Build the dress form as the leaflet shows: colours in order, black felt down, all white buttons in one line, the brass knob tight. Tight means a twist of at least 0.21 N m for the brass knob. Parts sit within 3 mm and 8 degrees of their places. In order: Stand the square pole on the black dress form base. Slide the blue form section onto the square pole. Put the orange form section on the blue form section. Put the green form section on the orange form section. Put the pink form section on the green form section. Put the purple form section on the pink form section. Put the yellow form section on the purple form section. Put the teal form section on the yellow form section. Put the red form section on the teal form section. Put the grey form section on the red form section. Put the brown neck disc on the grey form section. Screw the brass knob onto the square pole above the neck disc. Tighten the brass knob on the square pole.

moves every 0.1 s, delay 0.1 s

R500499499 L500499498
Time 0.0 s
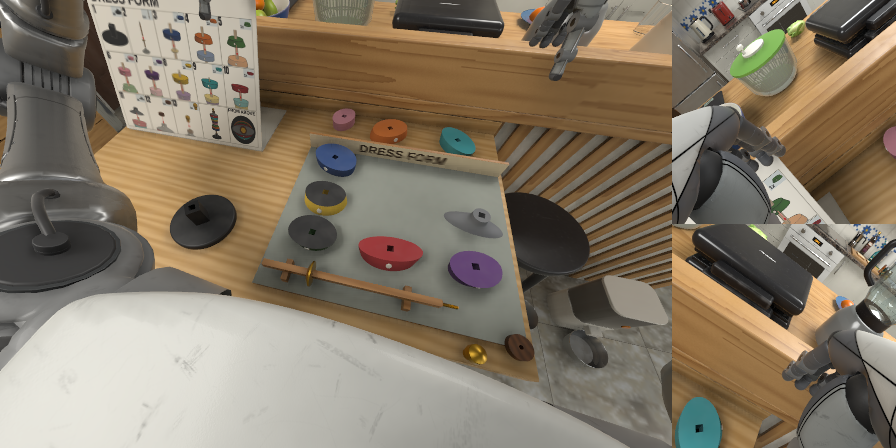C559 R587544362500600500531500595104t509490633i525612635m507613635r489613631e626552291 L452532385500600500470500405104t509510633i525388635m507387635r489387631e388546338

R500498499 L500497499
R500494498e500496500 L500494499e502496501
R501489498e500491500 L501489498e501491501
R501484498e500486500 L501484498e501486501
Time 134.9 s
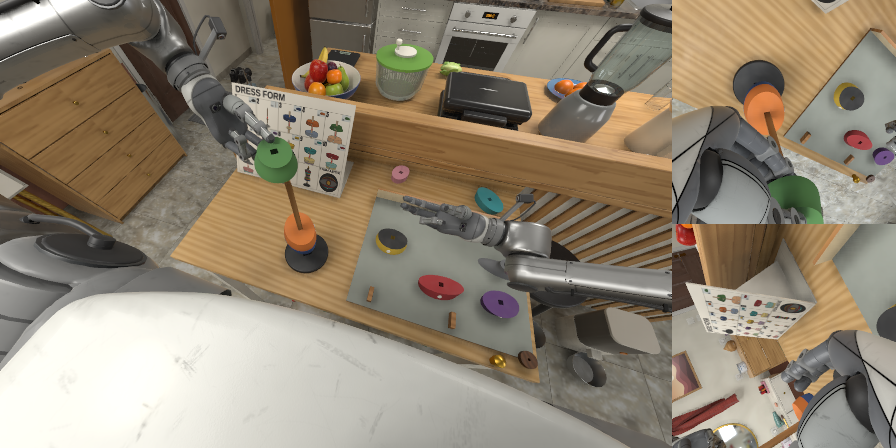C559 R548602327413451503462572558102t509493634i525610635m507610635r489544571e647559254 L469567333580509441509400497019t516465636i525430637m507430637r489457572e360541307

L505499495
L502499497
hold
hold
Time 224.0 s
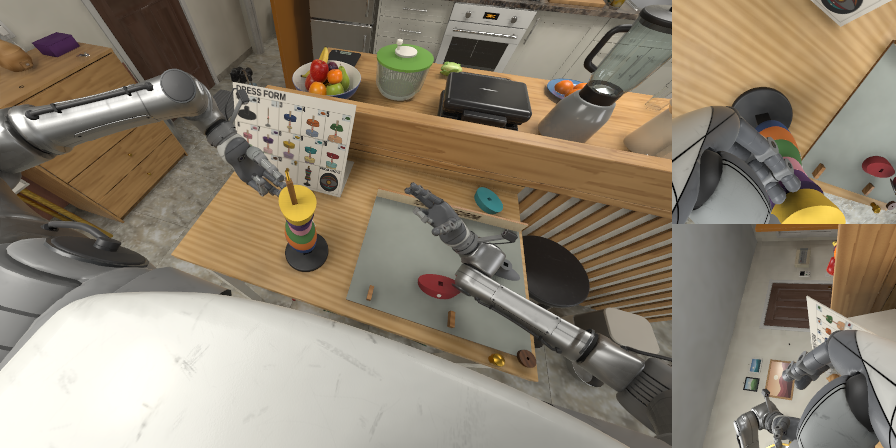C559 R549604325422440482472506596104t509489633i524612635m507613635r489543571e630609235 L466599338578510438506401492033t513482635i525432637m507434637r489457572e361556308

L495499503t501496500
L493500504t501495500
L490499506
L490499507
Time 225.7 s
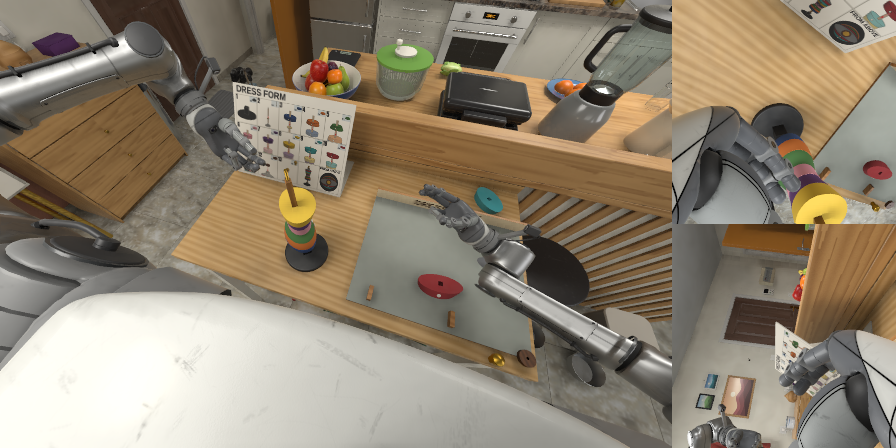C559 R560608331409458499488524596092t510497634i525605636m507606635r489544571e639597229 L452589348578510438506401491027t514476635i525432637m507434637r489457572e360548306

R526506510492509486500i500501500
R525507509492508486500
R524507510492508485500
R524507510492508485500
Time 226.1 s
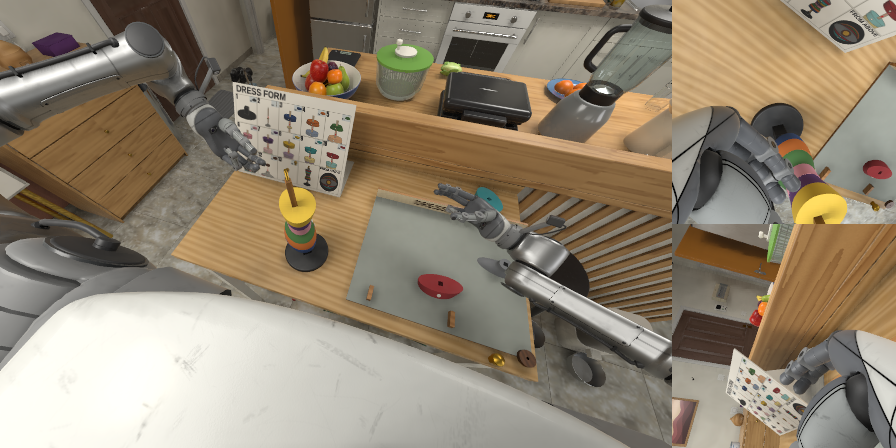C559 R571612337403480515507536593094t510496634i525606636m507606635r489543572e644587226 L452589348578510438506401491027t514476635i525432637m507434637r489457572e360548306

R524507509492508486500
R523506509492508486500
R523505510492509485500
R523505510492509485500
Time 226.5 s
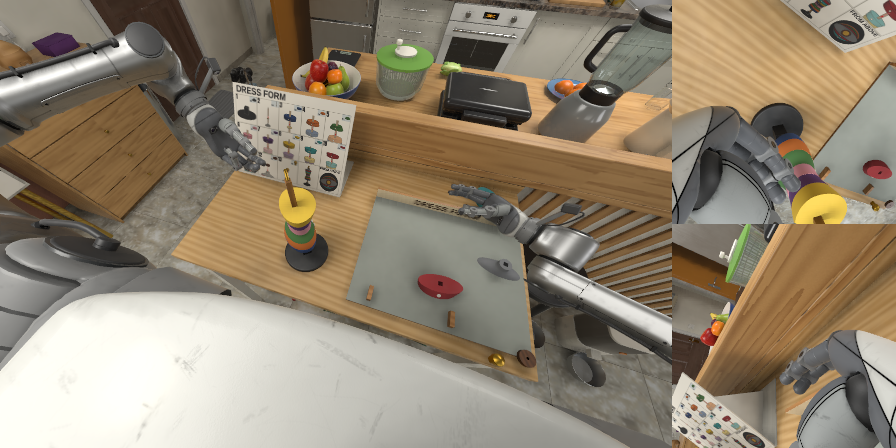C559 R581617342404503528526543586094t510496634i525606636m507606635r489543572e648577226 L452589348578510438506401491027t514476635i525432637m507434637r489457572e360548306

R523506510492508485500
R523507510492508485500
R524507511492508485500
R523506511492508485500e503481513
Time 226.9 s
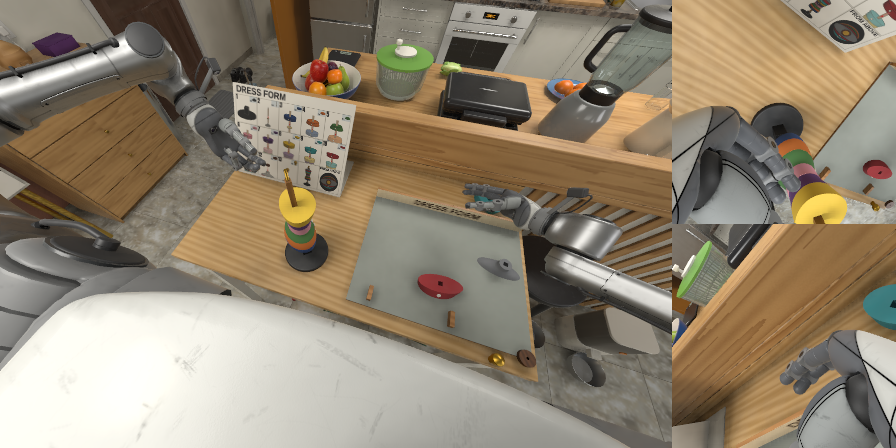C559 R592621347411528537546545576094t510496634i525606636m507606635r489543572e651566231 L452589348578510438506401491027t514476635i525432637m507434637r489457572e360548306

R523506511492508485500e501485515
R521507510492508485500e500487518
R522507511492508485500e499487521
R521507511492508485500e499488520
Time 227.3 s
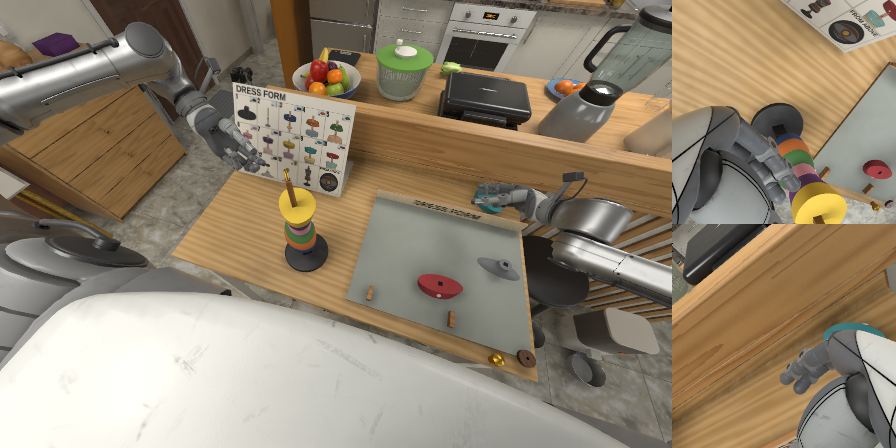C559 R602625353425550543564541564094t510496634i525606636m507606635r489543572e651560237 L452589348578510438506401491027t514476635i525432637m507434637r489457572e360548306

R521507511492509485500
R520507512492509485500
R520506513492508486500
R520507513492508485500
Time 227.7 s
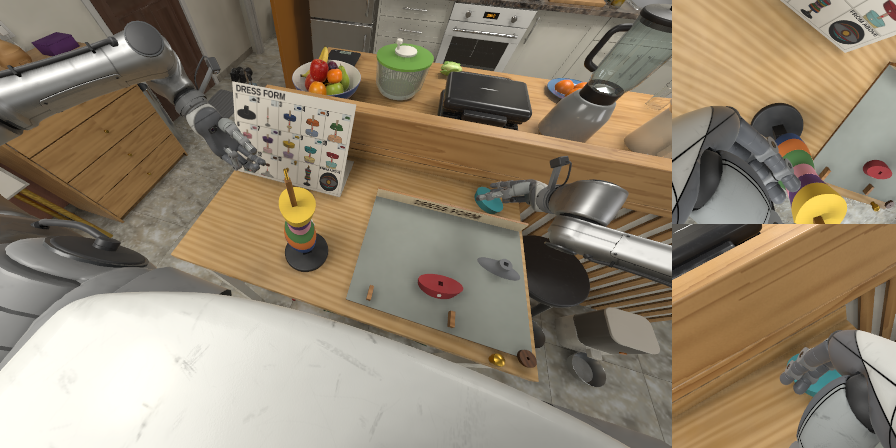C559 R613629358443570544580533551094t510496634i525606636m507606635r489543572e650557245 L452589348578510438506401491027t514476635i525432637m507434637r489457572e360548306

R520509513491508485500
R521508513492508485500
R521508513492509485500e489500532
R520508513492509485500
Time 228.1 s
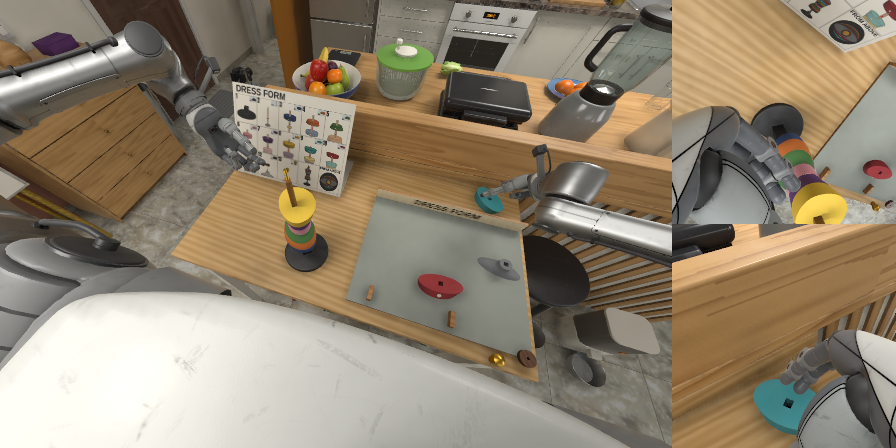C559 R623634364465585540591520537094t510496634i525606636m507606635r489543572e646557257 L452589348578510438506401491027t514476635i525432637m507434637r489457572e360548306

R519508513492508486500
R516508511493507488500
R513506509495505490500
R510505505496504492500
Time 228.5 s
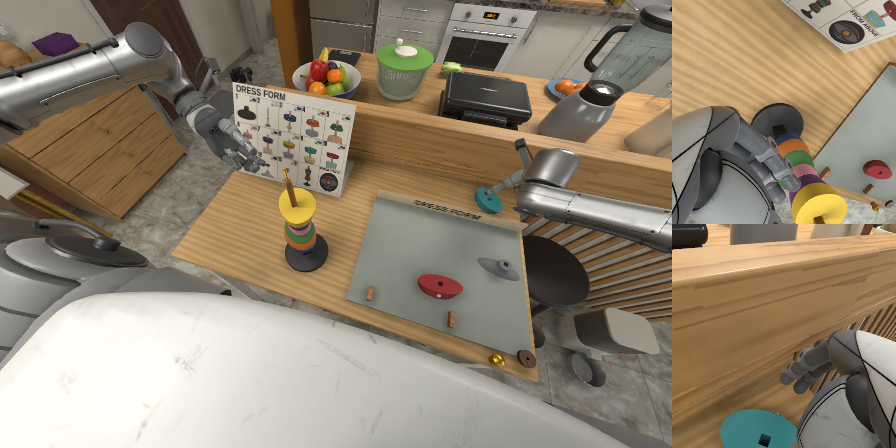C559 R632638369486593533597506525094t510496634i525606636m507606635r489543572e642559267 L452589348578510438506401492027t514476635i525432637m507434637r489457572e360548306

R507503503497503495500
R504501501498502497500
R502501500499501498500
hold
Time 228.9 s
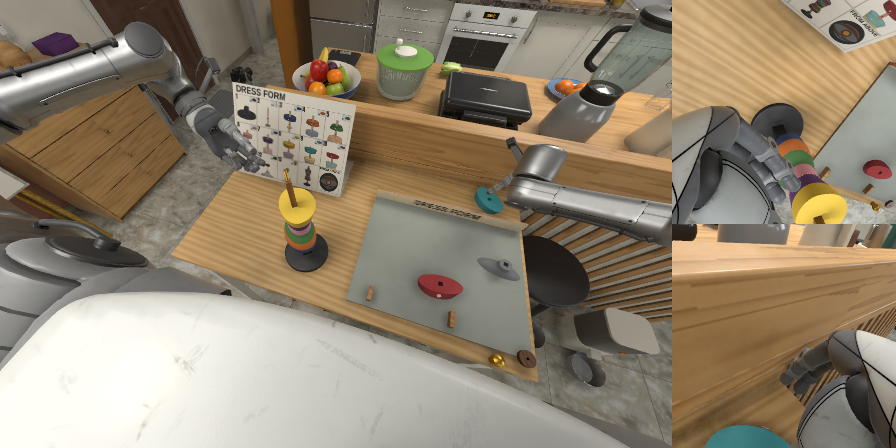C559 R635639371494595529598500521094t510496634i525606636m507606635r489543572e640559270 L452589348578510438506401491027t514476635i525432637m507434637r489457572e360548306

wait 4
R501499499
hold
hold
hold
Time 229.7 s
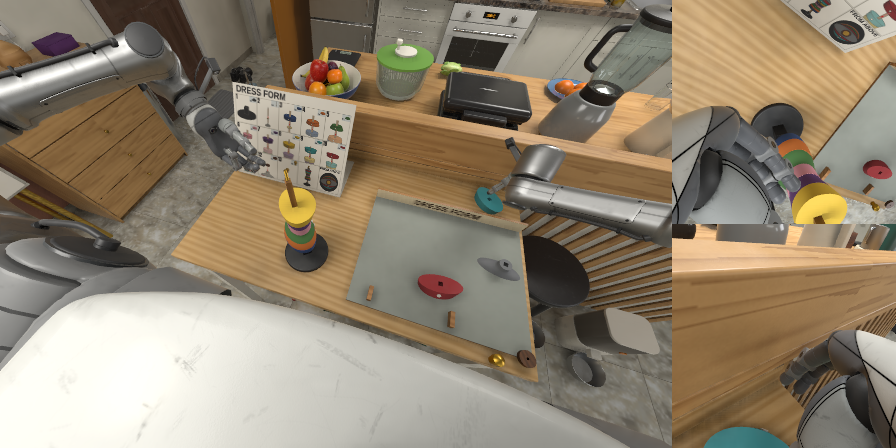C559 R636639371494596529598499521094t510496634i525606636m507606635r489543572e640560271 L452589348578510438506401491027t514476635i525432637m507434637r489457572e360548306

R499510501
R497521504501499500500
R496528504e491518508
R497529502e490517510
